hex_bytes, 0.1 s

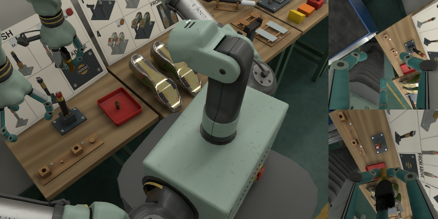R -291 663 705, 0 100 1, 8 -1 100, 21, tips 0 -16 147, 15 9 146, -18 10 147. L -328 600 454, 0 100 1, -68 0 73, 84, tips 0 51 147, 43 -25 147, -43 -25 147. Base. Camera 895, -1 78 62, 100 1 0

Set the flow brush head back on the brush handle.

85678B8567FE7F3877F5580080080080080080080080080087277F7E38008008004D28008198008167F38017E47F3801800800800
